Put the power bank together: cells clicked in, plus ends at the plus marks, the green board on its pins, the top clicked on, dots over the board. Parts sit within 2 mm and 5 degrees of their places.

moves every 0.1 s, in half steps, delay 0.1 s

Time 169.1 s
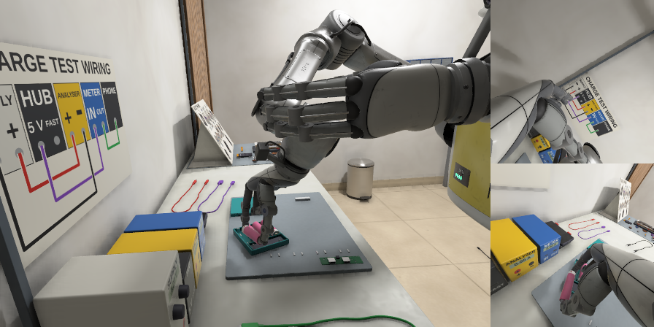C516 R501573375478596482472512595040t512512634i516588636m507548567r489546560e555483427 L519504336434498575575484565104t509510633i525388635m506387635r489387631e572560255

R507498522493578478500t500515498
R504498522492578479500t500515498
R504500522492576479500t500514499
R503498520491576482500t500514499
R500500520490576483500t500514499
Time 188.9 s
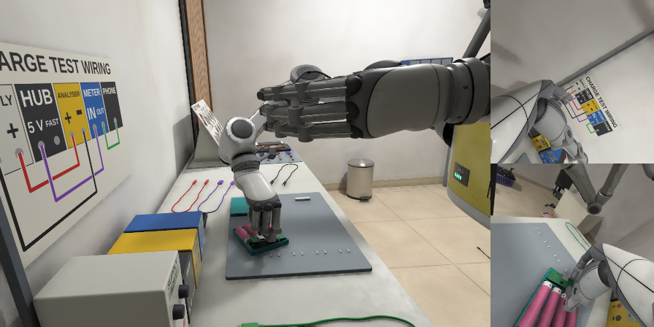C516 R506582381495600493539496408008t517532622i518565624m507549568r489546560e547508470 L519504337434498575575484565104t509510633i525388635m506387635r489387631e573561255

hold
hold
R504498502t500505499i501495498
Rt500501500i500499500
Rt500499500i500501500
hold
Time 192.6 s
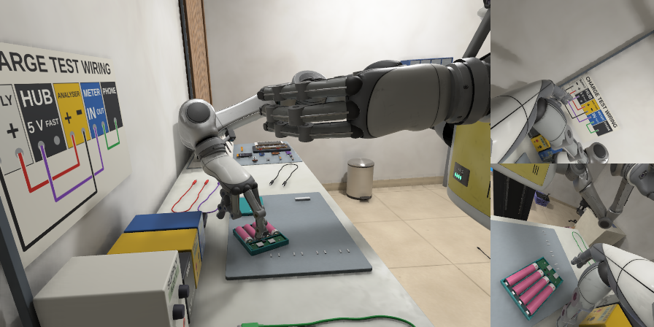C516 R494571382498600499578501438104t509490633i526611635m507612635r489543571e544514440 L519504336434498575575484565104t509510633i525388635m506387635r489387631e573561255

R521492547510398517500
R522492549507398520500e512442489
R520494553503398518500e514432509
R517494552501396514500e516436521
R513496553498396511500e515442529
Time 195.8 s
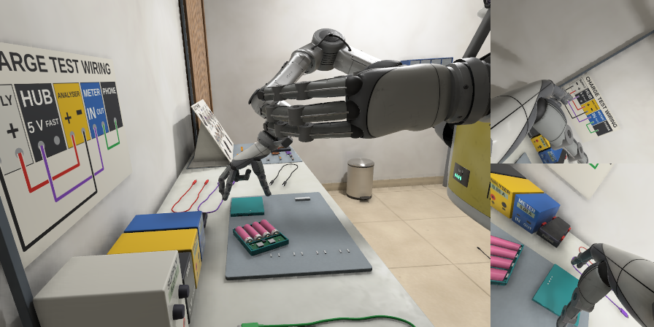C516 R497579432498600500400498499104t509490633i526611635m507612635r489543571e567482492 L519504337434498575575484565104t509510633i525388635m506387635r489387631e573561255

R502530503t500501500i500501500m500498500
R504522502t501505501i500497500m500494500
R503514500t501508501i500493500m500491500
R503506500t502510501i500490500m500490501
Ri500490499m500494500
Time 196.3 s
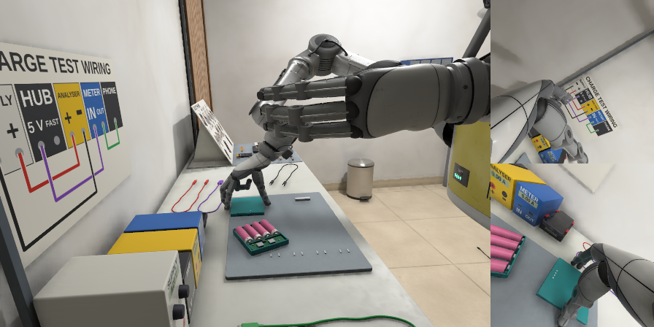C516 R497585432498600500400498499094t509494634i526605636m507605635r489543571e565485492 L519504337434498575575484565104t509510633i525388635m506387635r489387631e573561255

Ri500496500m500495500
Rt500499500i499500500m500499500
Rt500506502i500498501m500497500r500500499
Rt500512503i500494501m500495500r500500497
Rt500516503i500493501m500493500
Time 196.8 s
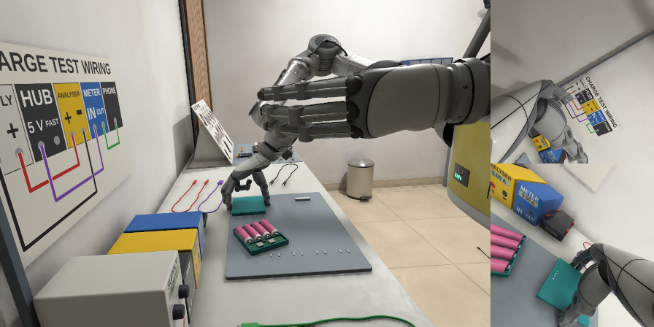C516 R497585432498600500400498499090t509494634i526600636m507601635r489543571e565485492 L519504336434498575575484565104t509510633i525388635m506387635r489387631e573561255

Rt500516502r500500497
Rt500515502r500500497
Rt500515502r500500497
R501498502t500514502m500492499r500500497
R501490502t500514502r500501497
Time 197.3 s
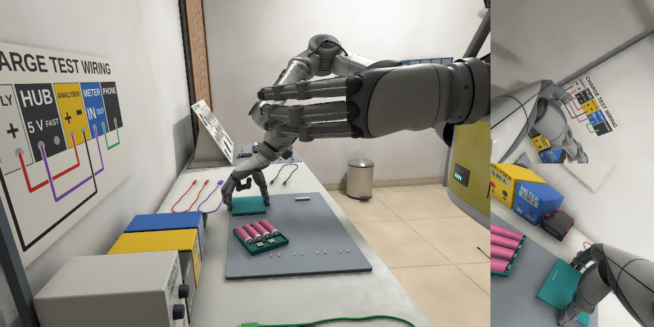C516 R497585432498600500400498499089t510495634i526600636m507601636r489543565e565485492 L519504337434498575575484565104t509510633i525388635m506387635r489387631e573561255

R501476502t500514502r500501497
R503454498t500514502i499493500r500501497
R505442486501496502500t500514502m500494500r500501498
R511452454501488502500t500514502e502474479
R514470422500478500500t500514502r500502499e485484461
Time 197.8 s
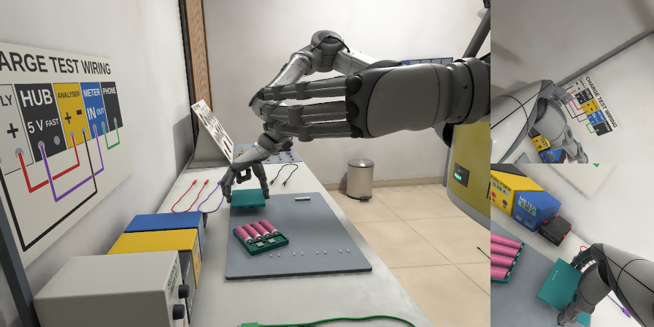C516 R497576430497600500400497498088t510496634i526599635m507600635r489545561e567480491 L519504337434498575575484565104t509510633i525388635m506387635r489387631e573561255

R517488397500472500500t500514502e473496448
R519498383500468500500t500514502e467506440
R523502378499466498500t500514502e463512435
R522504383499468498500t500514502e465514437
R518504408498474501500t499514502e471516449
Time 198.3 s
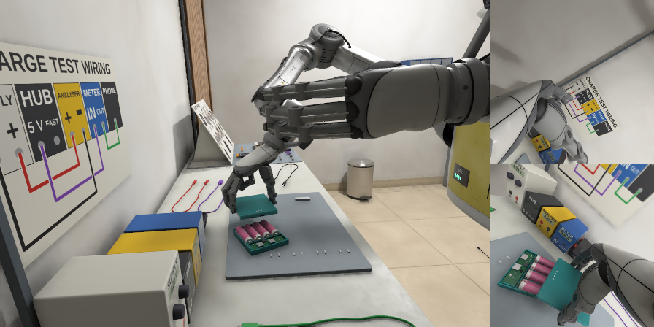C516 R502574402498600500404498471088t510496634i526599635m507600635r489547560e560480475 L519504336434498575575484565104t509510633i525388635m506387635r489387631e573561255

R513506435498480501500t499514502e479516463
R506502468t499513502
Rt499513502
Rt499513502
Rt499514502
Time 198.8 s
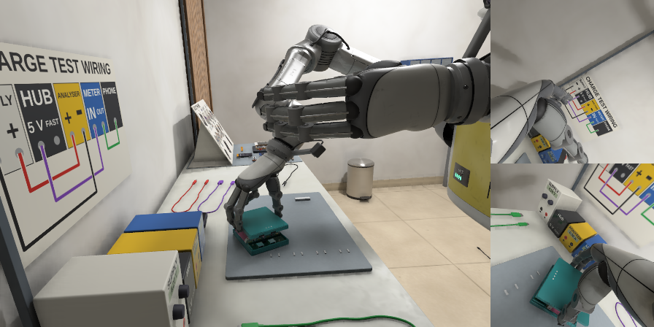C516 R504575390498600500408498461088t510496635i526599635m507600635r489547560e557481470 L519504337434498575575484565104t509510633i525388635m506387635r489387631e573561255

Rt499514502
Rt499514502
Rt499513502
Rt499513502
Rt499513501
R504502502t499514501
R503506500t499513501
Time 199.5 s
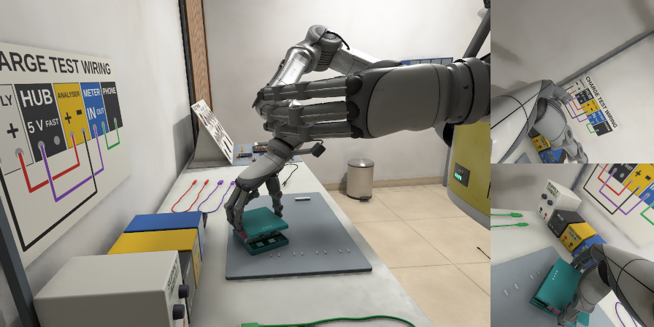C516 R504576390498600500408498461087t510496634i526599635m507600635r489547560e557482470 L519504336434498575575484565104t509510633i525388635m506387635r489387631e573561255

R503514500500498500500t499513502
R503518500t499513502
R504522502t499513502i500494501
R504522502t499513502m499494500
R503518500t499513502
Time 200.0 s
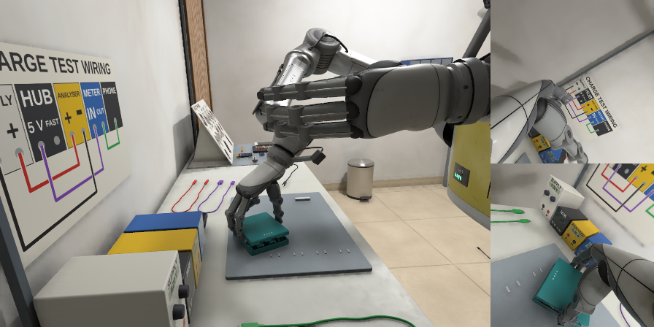C516 R504581390498600500408498460088t510496634i526600636m507600635r489547560e556484469 L519504337434498575575484565104t509510633i525388635m506387635r489387631e573561255

R503510500t499513501
Rt499513501m500493500
Rt499513501
Rt499512502
Rt499512502
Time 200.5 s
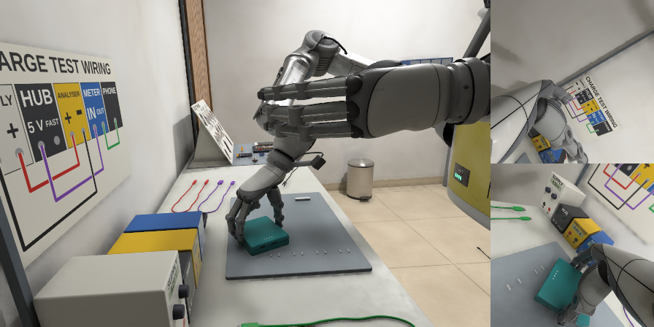C516 R504582390498600500408498460087t510496634i526600636m507600635r489547560e555485469 L519504337434498575575484565104t509510633i525388635m506387635r489387631e573561255

Rt499514502i499492500
R502500503t499525501i499488500m500488499
R502502503t499529501i499486500m500486499
R501506502t500530501i499485501m500485499
R501510502t499530501
R503514500499500498500t499530501
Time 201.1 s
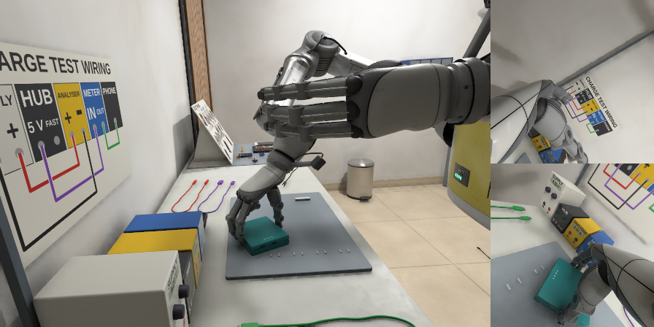C516 R504582390498600499408498460086t510497634i526599636m507599635r489547560e555485469 L519504337434498575575484565104t509510633i525388635m506387635r489387631e573561255

R503518500t499530501i499485500
R502520503t499530501
R502520503t499530501
Rt501530501
Rt501530501
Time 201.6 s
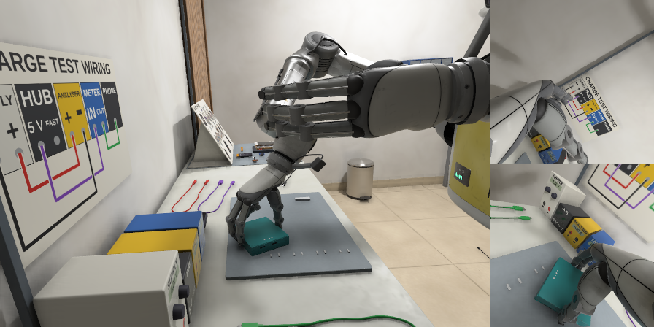C516 R504583389497600499408497460086t510497634i526598635m507599635r489547560e554486469 L519504337434498575575485565104t509510633i525388635m506387635r489387631e573561255

Rt501531501
Rt501531501
Rt501526501i499487500m500488499
R502514503t500511501i500495500m500495500
R504508502t500499500i500501500m500500501
R504506502m500501500
R504502502
R504498502t500500501i500500501m500501500
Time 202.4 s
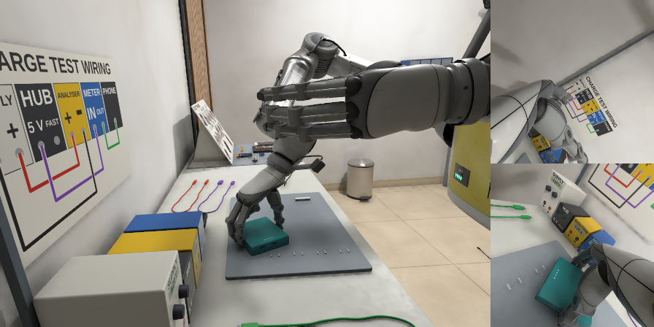C516 R504584389498600499408498460090t509494634i526600635m507601635r489547560e554487469 L518504336434498575575484565104t509510633i525388635m506387635r489387631e573561255

R504496502t500499500i500502500m500502500
R502490503t500498499i500507500m500507500r500499502
R502482503t500497499i499513498m500512500r500498505
R504456502i499509499m500509500r500499506
R510430503r500499506e523462510
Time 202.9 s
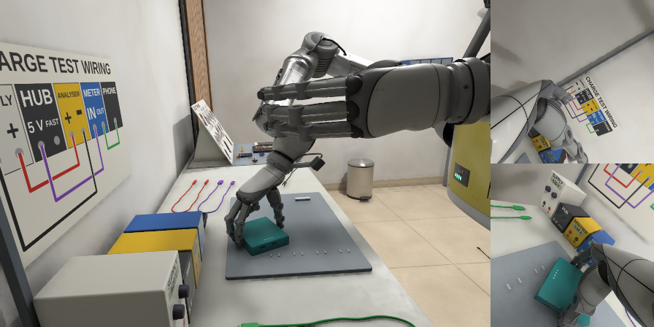C516 R504582390499600499408498460104t509491633i526611635m507611635r489545564e556484470 L519504337434498575575484565104t509510633i525388635m506387635r489387631e573561255

R524410509r500499505
R543404517r500498504
R553412523r500499503
R551428521
R536454515
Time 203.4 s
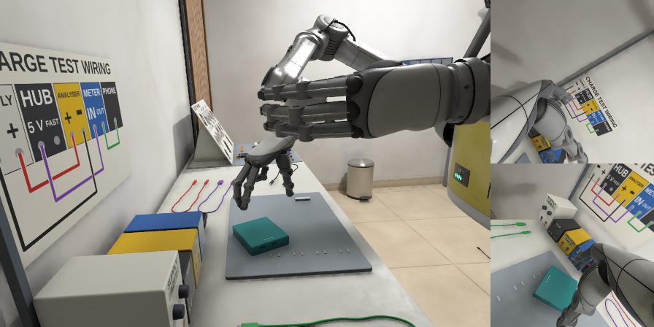C516 R512560393498600499408497460104t509490633i525612634m507613635r489543571e567471478 L519504337434498575575485565104t509510633i525388635m506387635r489387631e573561255

R518478507
hold
hold
hold
hold
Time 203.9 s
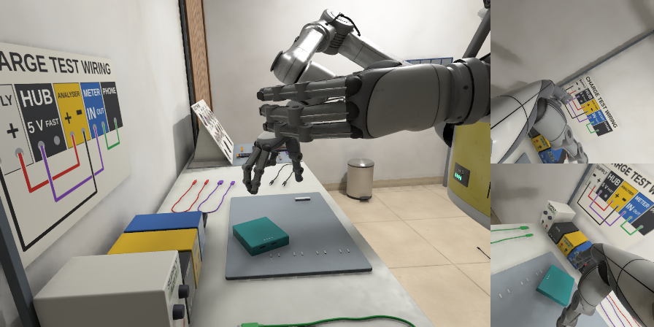C516 R515556394498600499408498460104t509490633i525612634m507613635r489543571e568470479 L518504336434498575575484565104t509510633i525388635m506387635r489387631e573561255

hold
hold
hold
hold
hold
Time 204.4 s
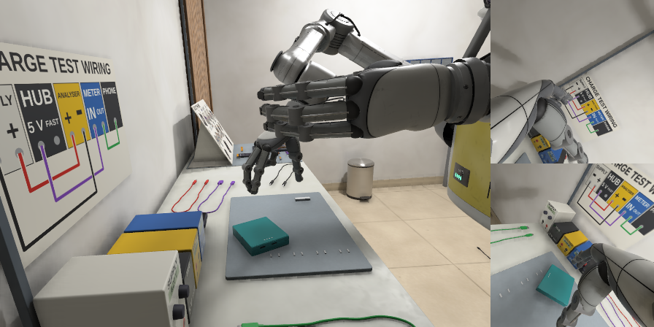C516 R515556394498600499408498460104t509490633i525612634m507613635r489543571e568470479 L519504337434498575575484565104t509510633i525388635m506387635r489387631e573561255

hold
hold
hold
hold
hold
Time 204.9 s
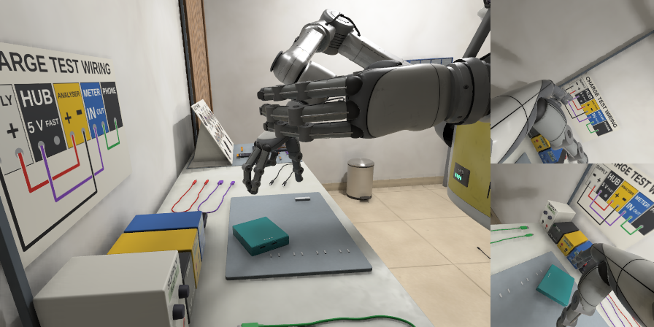C516 R515556394498600499408498460104t509490633i525612634m507613635r489543571e568470479 L519504337434498575575484565104t509510633i525388635m506387635r489387631e573561255

done
